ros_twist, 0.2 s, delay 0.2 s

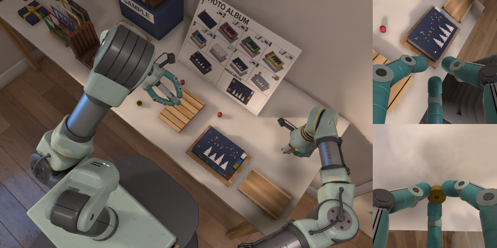R 609 -243 848, 0 0 -100, 88 -47 0, 15, tips 0 -14 146, 15 9 146, -13 7 146. L 408 138 1035, 17 -72 -67, -38 -67 63, 19, tips 0 18 147, 15 -9 147, -15 -9 147. Base. Camera 84 -161 1802, 33 26 -91, 65 -76 2

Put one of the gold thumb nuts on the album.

right_twist: {linear: {x: -0.072, y: 0.137, z: 0.059}, angular: {x: -0.01, y: -0.02, z: 0.42}}
right_gripper: {position: 0.000}
right_thumb: {thumb_x: 0.000, thumb_y: 0.000, thumb_z: 0.000}
right_index: {index_x: 0.000, index_y: 0.000, index_z: 0.000}
right_middle: {middle_x: -0.002, middle_y: 0.005, middle_z: 0.001}
left_twist: {linear: {x: 0.000, y: 0.000, z: 0.000}, angular: {x: 0.00, y: 0.00, z: 0.00}}
left_gripper: {position: 0.020}
left_thumb: {thumb_x: 0.000, thumb_y: 0.000, thumb_z: 0.000}
left_index: {index_x: 0.000, index_y: 0.000, index_z: 0.000}
left_middle: {middle_x: 0.000, middle_y: 0.000, middle_z: 0.000}
cmd_vel: {linear: {x: 0.000, y: 0.000}, angular: {z: 0.00}}
